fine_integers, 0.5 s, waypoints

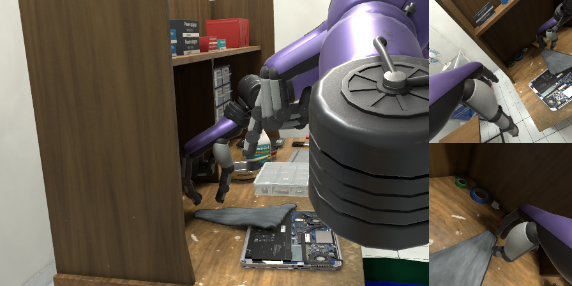R 980 -481 55, -1 0 -100, 99 16 -1, 40, tips 27 49 218, 41 115 219, 11 115 219, -17 70 116, -37 69 105. L 662 -41 309, 0 0 -100, -100 0 0, 122, tips 26 19 216, 27 -182 217, 10 -76 130, -17 -70 116, -38 -69 104. Camera 598 770 502, 27 -94 -22, -96 -26 -6
97985,-48058,5474,-20346,-23919,102,4037,2657,4857,21780,4134,11501,21911,1104,11525,21877,-1702,7033,11599,-3695,6852,10455,66171,-4089,30942,-22213,22211,-15,12173,2635,1883,21610,2654,-18218,21722,1036,-7601,12993,-1743,-7030,11601,-3769,-6871,10400

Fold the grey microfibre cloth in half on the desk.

98066,-47987,2947,-20358,-23961,-25,4054,2675,4843,21741,4140,11523,21917,1102,11545,21885,-1710,7029,11603,-3658,6857,10470,66166,-4038,30954,-22216,22205,5,12123,2632,1849,21620,2646,-18210,21724,1034,-7600,12979,-1753,-6985,11637,-3731,-6872,10397
